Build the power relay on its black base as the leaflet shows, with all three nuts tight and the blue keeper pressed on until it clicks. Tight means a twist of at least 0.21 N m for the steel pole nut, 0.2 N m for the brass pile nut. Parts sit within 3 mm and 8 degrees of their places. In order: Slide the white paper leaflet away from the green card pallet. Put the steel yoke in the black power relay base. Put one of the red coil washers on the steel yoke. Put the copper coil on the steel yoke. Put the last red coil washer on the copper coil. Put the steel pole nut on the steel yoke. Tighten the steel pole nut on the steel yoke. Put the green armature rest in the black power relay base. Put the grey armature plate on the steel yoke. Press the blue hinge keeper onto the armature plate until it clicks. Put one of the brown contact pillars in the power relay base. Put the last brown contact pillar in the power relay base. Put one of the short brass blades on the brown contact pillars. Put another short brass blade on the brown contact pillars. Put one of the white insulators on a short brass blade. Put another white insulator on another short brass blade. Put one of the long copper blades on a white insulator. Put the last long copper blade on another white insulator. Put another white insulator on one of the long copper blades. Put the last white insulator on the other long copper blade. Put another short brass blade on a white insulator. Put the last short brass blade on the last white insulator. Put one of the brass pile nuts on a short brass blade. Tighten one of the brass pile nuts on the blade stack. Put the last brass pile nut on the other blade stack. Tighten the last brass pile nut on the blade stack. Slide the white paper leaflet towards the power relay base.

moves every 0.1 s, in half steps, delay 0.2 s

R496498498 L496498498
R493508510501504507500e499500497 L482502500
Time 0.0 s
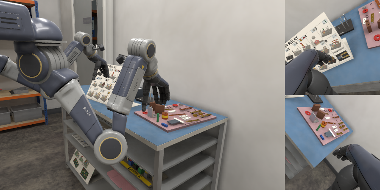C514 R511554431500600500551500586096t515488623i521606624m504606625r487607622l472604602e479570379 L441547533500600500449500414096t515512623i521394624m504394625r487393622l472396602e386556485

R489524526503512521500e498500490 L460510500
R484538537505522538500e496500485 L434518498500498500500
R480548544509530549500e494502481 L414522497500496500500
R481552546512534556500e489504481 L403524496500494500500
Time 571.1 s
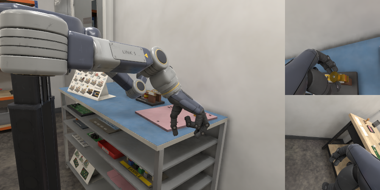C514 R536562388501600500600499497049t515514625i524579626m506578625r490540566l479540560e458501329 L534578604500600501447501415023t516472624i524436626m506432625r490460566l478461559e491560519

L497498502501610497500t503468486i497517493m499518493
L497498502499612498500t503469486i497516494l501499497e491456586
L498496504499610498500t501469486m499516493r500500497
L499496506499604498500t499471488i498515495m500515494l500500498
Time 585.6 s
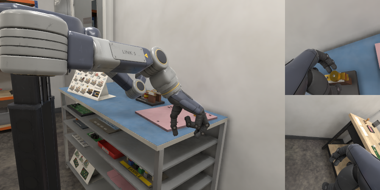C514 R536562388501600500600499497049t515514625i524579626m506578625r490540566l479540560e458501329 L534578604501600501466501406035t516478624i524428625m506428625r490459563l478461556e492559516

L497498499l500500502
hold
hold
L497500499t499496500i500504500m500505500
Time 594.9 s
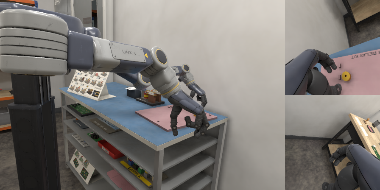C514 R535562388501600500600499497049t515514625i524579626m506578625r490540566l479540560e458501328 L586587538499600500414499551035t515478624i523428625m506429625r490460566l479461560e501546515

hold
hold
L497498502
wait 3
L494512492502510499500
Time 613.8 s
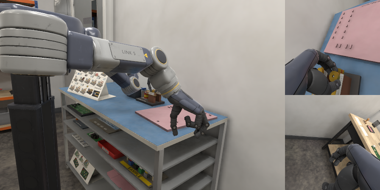C514 R536562388501600500600499497049t515514625i524579626m506578625r490540566l479540560e458501329 L522578595501600500405501533017t517469624i524437625m506436625r490460559l479461554e483557540

Lt498487496i499507498m499507497l500499498
Lt498491497i499505498m500505498r500499499l500499499
L498498501500494500500t500497499i500502499m500502499r500500501l500500501
L498498501500482500500t500501500i500499500m501500500r500501501e509504484
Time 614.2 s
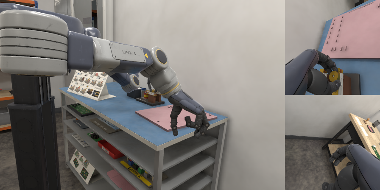C514 R536562388501600500600499497049t515514625i524579626m506578625r490540566l479540560e458501329 L522578595501600500406501533018t516469624i524437625m506436625r490459557l479460552e483556540

L498498501500444500500t500502500i500498500m500498500r500501501
L499498498500404500500t500503500i500497500m500497500
L498500497500386500500t500503500i500497500m500496500
L498500497500384500500t500506500i500495500m500495500r500500502l500500502e504534406
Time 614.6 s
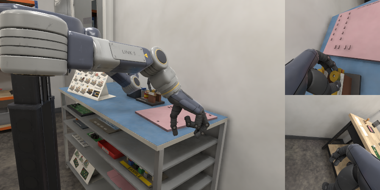C514 R536562388501600499600499497049t515514625i524579626m506578625r490540566l479540560e458501329 L522578595501600500400501492023t516472624i524434625m507434625r491460558l479461553e485562531

L501498497500384500500t499505500r499499505l500500503
L501500497501384502500i499497500l500501503
L502500499501384502500r500500504l501501503
L502498499501392502500r500501503l500500502
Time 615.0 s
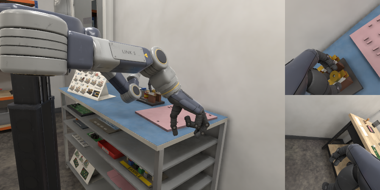C514 R536562388501600500600499497049t515514625i524579626m506578625r490540566l479540560e458501329 L522578595501600500435501424033t516477624i524429625m507429625r490460561l478461555e485567512

L500498500501434502500r500500502l501500502
L500498500501478502500r500500502
Ll500500501
Ll500499501
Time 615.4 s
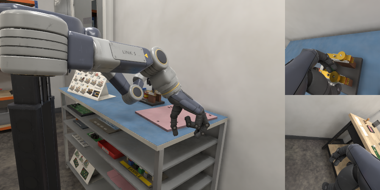C514 R536562388501600500600499497049t515514625i524579626m506578625r490540566l479540560e458501329 L523577595500600502492502400034t516478624i523429625m507429625r490460565l479462558e488565508

hold
hold
hold
L499502498
hold
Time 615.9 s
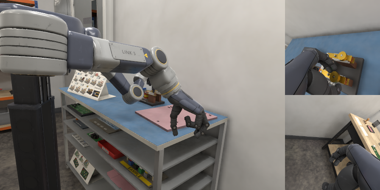C514 R536562388501600500600499497049t515514625i524579626m506578625r490540566l479540560e458501329 L523577595500600502492502400034t516478624i523429625m507429625r490460566l479461559e488565508

hold
hold
L498498501500504500500t499496500i500504500m500505500
L497498502500508500500
L496498501500516500500i500504500m500505500
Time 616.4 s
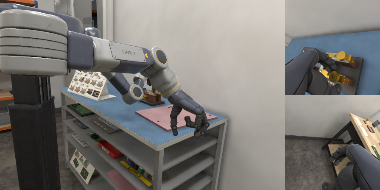C514 R536562388501600500600499497049t515514625i524579626m506578625r490540566l479540560e458501329 L523578595500600502491502400033t515478624i523429625m507430625r490460566l479461559e488565508

L496500501500530500500t500497500i500504500m500505500
L496500501499562498500t500497500i500504500
L496498501499594498500i500504500
L496498501500608500500t500497500m500500499
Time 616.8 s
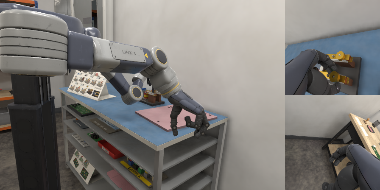C514 R536562388501600500600499497049t515514625i524579626m506578625r490540566l479540560e458501329 L523578595500600501464501407023t515473624i523435625m507435626r490460566l479461559e486567510

L498498501500610500500t500501500i500501499m500502499
L500498500499612498500t501486496i499509497m499508497r500500499l500500499e504472577
L497498499499612498500t503472489i498515495m499516494r500500497l500500497
L497498499499610498500t504462482i497519493m499519491l501500497
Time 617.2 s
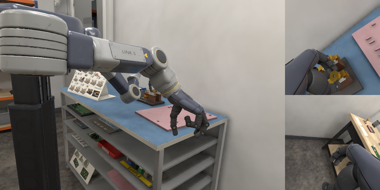C514 R535562388501600500600499497049t515514625i524579626m506578625r490540566l479540560e458501329 L522578595500600501411501454022t515473624i524435625m507436625r490460566l479461559e485564524

L497496499499602498500t504464484r500500497
L496496498499564498500t504467486m499516493r500500497l501499498
L495496496499522498500t504471488i498517495m499514494l500500498
Lt503476491i499514496m499512495r500500497l500500498
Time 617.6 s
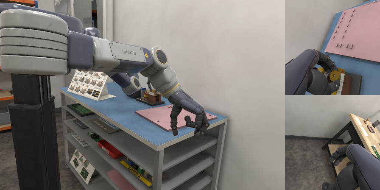C514 R536562388501600499600499497049t515514625i524579626m506578625r490540566l479540560e458501329 L523578596501600500404501529016t515468623i523436625m507439624r490460563l479461556e484556540

Lt502482494i499511497m500508496r500500497l500500498
L496498498500500500500t501488496i499508497m500506497l500499498
Lr500499497l500499498
Ll500499498
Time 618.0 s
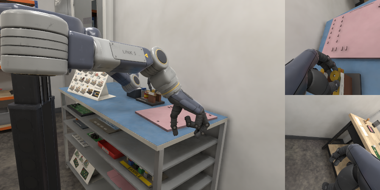C514 R536562388501600499600499497049t515514625i524579626m506578625r490540566l479540560e458501329 L523578596502600500406502534017t515469623i524436626m505439625r490460559l479460554e484556541

Li499509498
L497498499500500500500
Lt501488497r499499499l500499499
hold
hold
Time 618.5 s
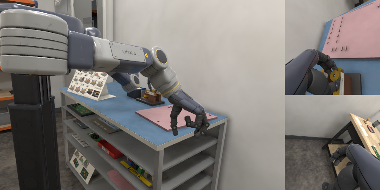C514 R536562388501600500600499497049t515514625i524579626m506578625r490540566l479540560e458501329 L523578596503600500406503535017t515469624i524435626m506438625r490459556l478458551e484556541

L496498498500498500500r500499500
L496498498500492500500t500494499i499504499m500503499
L497498495499480503500t500501500i500499500m500499500r500501500
L497498495499442503500t500502500i500498500m500498500r500501500
L498500497498404501500t501503500i500497500m500498500
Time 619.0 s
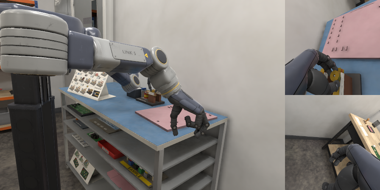C514 R536562388501600499600499497049t515514625i524579626m506578625r490540566l479540560e458501329 L523578596502600500405502530018t514470624i524435626m506438625r490458556l478458551e484557539

L499498496500388500500t501503500i500496500m500497500
L499496496501384502500t501506500i500495500m500493500r500501502l500502502e504536406
L499498498501382502500t501505500r500501506l500501503
L499498498500384500500l501502506
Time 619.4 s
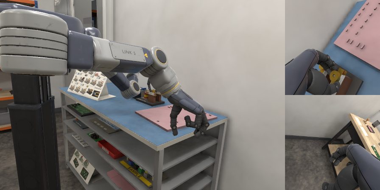C514 R535562388501600499600499497049t515514625i524579626m506578625r490540566l479540560e458501329 L522578595501600500408501460025t514473624i524431626m506434625r490459556l478458551e484566521

L500498500503384501500
L501498502503392501500m501500500r500500502l500500503
L503496501503432501500r500500502l500500502
Lr500500502l500500502
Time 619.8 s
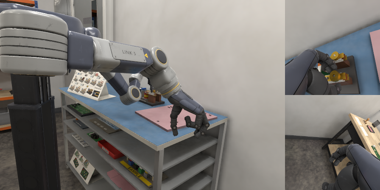C514 R536562388501600500600499497049t515514625i524579626m506578625r490540566l479540560e458501329 L522578595501600501473501404034t515477624i524428626m506428626r490460562l479460557e487566509

Lr500500502
Lr500500502
Lt500497501i500505500m500505500l501501501
L497500499500504500500t500496501i500506500
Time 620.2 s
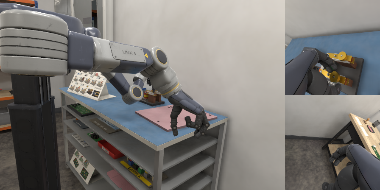C514 R535562388501600500600499497049t515514625i524579626m506578625r490540566l479540560e458501329 L523577595500600502492502400034t515478624i524428626m507429626r490460565l478460559e488565508

L497500499500508500500i500506500m500506500
L497500502500516500500t500495500i500505500m500505500
L498498501500530500500t500495499i499503499m500503499
L497500499500562500500t501482495i498509498m499508497r500499498l500499498
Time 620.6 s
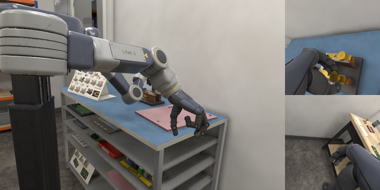C514 R536562388501600500600499497049t515514625i524579626m506578625r490540566l479540560e458501329 L523577595500600502487502401025t515474625i524434626m507434626r490460566l479461559e487566509

L496500501498594501500t502474491i498513496m499512495r500500497l500500497
L496500501499608498500l501500497
L496500501499610498500t501478492i498514495r500500497l501500497e501484562
L496500501499610498500t500481494i498513496m500509497r500500497
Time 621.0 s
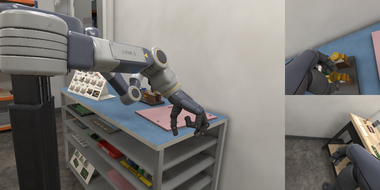C514 R535562388501600500600499497049t515514625i524579626m506578625r490540566l479540560e458501329 L523578595500600501438501422018t516470624i524436626m506437625r490460564l479461557e484567516

L497500502499612498500t500484495i498510497m500507497l500500498
L497500502500612500500t500486496i499509498m500506498r500500497l500500498
L497500502499604498500t499489497i499507498m500505498l500500498
L496500501499564498500t499491498i499506499m500503499r500499497l500499498
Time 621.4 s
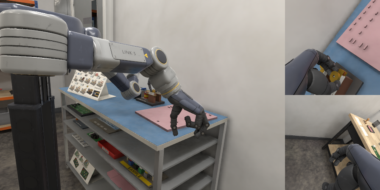C514 R536562388501600500600499497049t515514625i524579626m506578625r490540566l479540560e458501329 L523578595501600501400501495018t516470624i524436625m506438625r490460561l479461555e484560534

Lt498493498i499505498m500502499l500499498
Lt498495499i499505499
L497500499498500501500t498496499m500502500r499498500l500499500
Lt499495498i499506498m500503499
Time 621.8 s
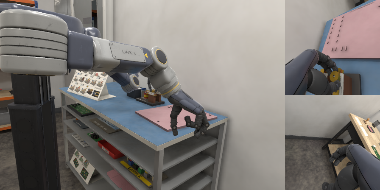C514 R536562388501600500600499497049t515514625i524579626m506578625r490540566l479540560e458501329 L522578595502600500406502533019t516470624i524436626m506437625r490459558l479460552e483556540

Lt500493498i499507498r499498500
Lt500495499i499504499m500502499
L496500501500494500500t500499500i500501500m500501500r500501500
L496500501500482500500t500501500i500499500m500499500
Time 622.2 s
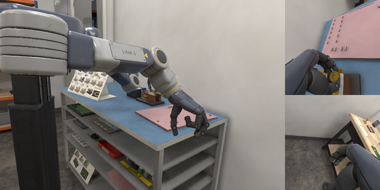C514 R536562388501600500600499497049t515514625i524579626m506578625r490540566l479540560e458501329 L523578595501600499406502533019t515470624i524436626m506437625r490458558l478459552e483556541

L497500499500444500500t500503500i500498500m500498500e511524452
L499500498500404500500t500504500i500497500m500497500
L498498497501388502500t500505500i500496500m500495500
L499498496501384502500t500505500i499494500m500494500r500500502l500501502
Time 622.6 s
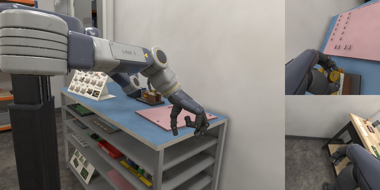C514 R535562388501600499600499497049t515514625i524579626m506578625r490540566l479540560e458501329 L522578595502600500400501492024t515473624i525433626m506434625r490459558l478459552e485562531

L501498497500384500500i499496500l500500503
L502498499500384500500r500501506l500500504e510508426
L500498500501384502500i500500499l500500503
L502496499503392501500r500501505
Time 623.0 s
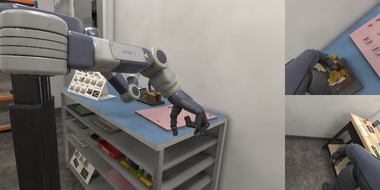C514 R536562388501600500600499497049t515514625i524579626m506578625r490540566l479540560e458501329 L522578595501600500435501424034t514477624i524428626m506429625r490459560l478459554e485567513

L502496499503434501500r500500502l500500502
L500498500501478502500r500500502
hold
Ll501501501
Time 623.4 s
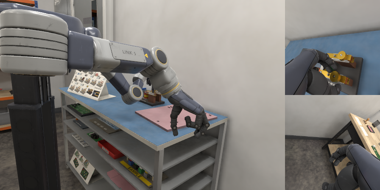C514 R536562388500600500600499497049t515514625i524579626m506578625r490540566l479540560e458501329 L522578595501600502492502400034t514478624i524428625m506428625r490460565l478460557e488565508

Lt501496500i500503500m500504500l501502502
L502498499500504500500m500505500
L502498499500510500500t501496500i500504500m500505500
L498500501500518500500t500496500i500504500m500505500
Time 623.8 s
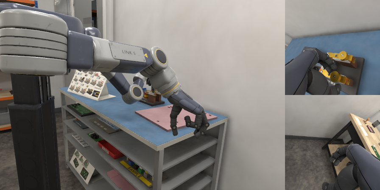C514 R535562388501600500600499497049t515514625i524579626m506578625r490540566l479540560e458501329 L522578595500600501492501400031t515476624i524430625m506430625r490460566l479461559e488565508

L496500501500528500500
L496500501500562500500t500497500i500504500
L496500501499594498500t499500500i500499501
L496500501499608498500t501487496i499505498m500507497r500500499l500499498
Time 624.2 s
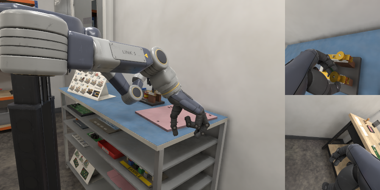C514 R536562388501600500600499497049t515514625i524579626m506578625r490540566l479540560e458501329 L523578595500600501464501407022t515472624i524434625m506435626r490460566l479461560e486567510

L498500501500610500500t503473490i498512496m500514494r500500497l501500497
L500498500500612500500t504464484i497518494m500518491
L500498500499612498500t504467485r500500497l501499497e505462586
L499496498499612498500i498518494r500500497l501500497
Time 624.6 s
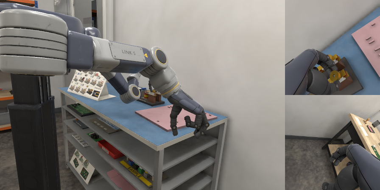C514 R535562388501600500600499497049t515514625i524579626m506578625r490540566l479540560e458501329 L522578595500600501411500454017t515469623i523435625m506438624r490460564l479461558e484565524

L498496497499602498500t503471488i498516494m498514494
L497496495499562498500t503476490i499513496m498512495r500500497l500500498
L495496496499522498500t502481493i498511497m499510496r500499497l500500498
Lt502485496i499508498m501507498l500500498
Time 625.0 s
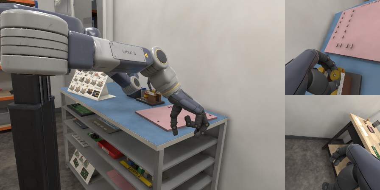C514 R536562388501600499600499497049t515514625i524579626m506578625r490540566l479540560e458501329 L522578596501600499404501530016t515468623i523435625m506439624r490460561l479461555e484556540

Lt501489497i499507498m501505498r500499497l500499498
L498498497500500500500t501492498i500505498m500504498
Lr500499498
L496498498l500499499
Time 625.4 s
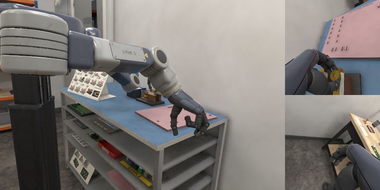C514 R536562388501600499600499497049t515514625i524579626m506578625r490540566l479540560e458501329 L523578596502600499406502534017t515469624i523435625m506438625r490459558l479460552e484556541

Lr500499499
L498498497500500500500
hold
Li499505499r499498499l500499500
hold
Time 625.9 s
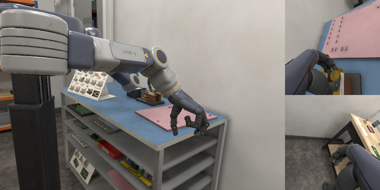C514 R536562388501600499600499497049t515514625i524579626m506578625r490540566l479540560e458501329 L522578596502600499407503535018t515469624i524434625m506438625r490458556l478459551e483555541

hold
L498498497501494502500t501496499i500503499m500502499r500501500
L498498497501486502500t500501500i501500500m500499500l500501500
L498498497501456502500t500502500i500498500m500498500
L497498495501416502500t500503500i500497500m500497500
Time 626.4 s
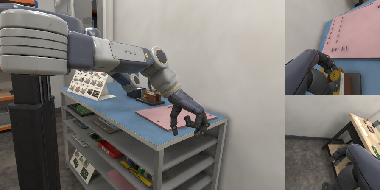C514 R536562388501600499600499497049t515514625i524579626m506578625r490540566l479540560e458501329 L523578596502600499405502531019t514470624i524434625m506437625r490458556l478458551e484556540

L498498494500390500500t501503500i500495500m500496500
L499498496500384500500t501505500m500493500r500500502l501501502e505540405
L499500498501382502500i500498500r500501506l501501503
L500500500501382502500r500501505l501502504
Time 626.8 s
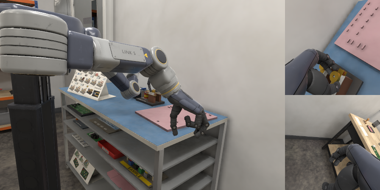C514 R535562388501600500600499497049t515514625i524579626m506578625r490540566l479540560e458501329 L523578595501600500409501459028t515474624i524430625m506432625r490458556l478459551e485565523

L498498501501382502500t500502500l501501505
L499498503503382501500r500502503
L499496503504414499500r500502503l500500503
L499494503503462501500r500501503l500500502
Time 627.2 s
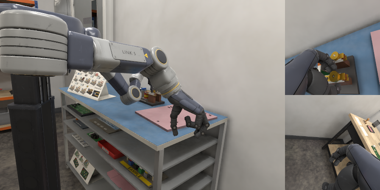C514 R536562388501600500600499497049t515514625i524579626m506578625r490540566l479540560e458501329 L523578595500600500475500403033t515477624i524429625m506428625r490459562l479461557e487566510

L498496501r500500502l500500502
hold
Lr500499501
Lr500499501
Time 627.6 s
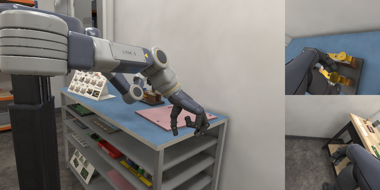C514 R535562388501600500600499497049t515514625i524579626m506578625r490540566l479540560e458501329 L523577595500600501492501400034t515477624i524429625m506428625r490461565l478461559e488565509

Lt500496500i499504500m501505500
L498500501500504500500r500500501
L497500499500510500500
L496500501500518500500t500497500i500504500m500505500
L498500501500532500500t500497500
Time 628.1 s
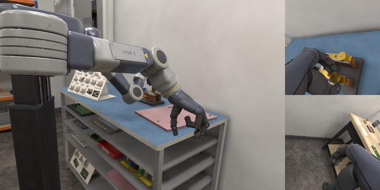C514 R536562388501600500600499497049t515514625i524579626m506578625r490540566l479540560e458501329 L523577595500600501490501401027t515474624i523432625m507433625r490460566l478461559e488565509

L498500501500566500500t500500501i500503500
L496500501500596500500t501492498i500502499m499503498r500500499
L494500502499608498500t502476492i499509497m499510495r500500497l501500498
L497498502499610498500t504463483i498517493m499517491e500482565
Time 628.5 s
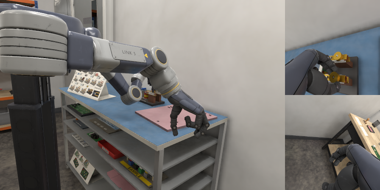C514 R536562388501600500600499497049t515514625i524579626m506578625r490540566l479540560e458501329 L523578595500600501453501412023t515473625i524435625m507436625r490460566l478461559e485568513

L498498501501610497500t503466485m500516493r500500497l501500497
L498498501501610497500t503465484i497519494m500517493r500500497
L498496501499612498500t503467485i497518494l501500498
L498496501499600498500t502469487i497516495m499515494r500500497l501500498
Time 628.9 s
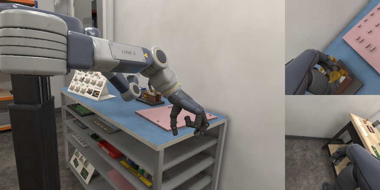C514 R535562388501600500600499497049t515514625i524579626m506578625r490540566l479540560e458501329 L522578595501600501403501476016t516469623i525436624m506438624r490460563l479461557e484563529

L497498499499558498500t501475490i497513496m499512495r500500497l500500498
L496498498500518500500t500482494i497509497m499508497l500500498
L497496499500502500500t499488496i497506498m500505498r500499497l500500498
L497498499t499496499i498503499m500502499l500499498
